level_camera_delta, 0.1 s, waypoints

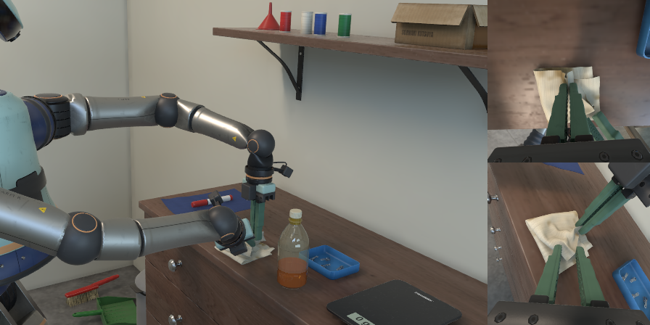R 20 543 1199, 23 56 80, 91 -41 2, 22. L 48 545 1268, -1 100 -1, 61 0 -79, 3. Camera 581, 1 28 96, 100 -3 0

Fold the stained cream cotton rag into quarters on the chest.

R503491484506519510500 L500495501500501500497
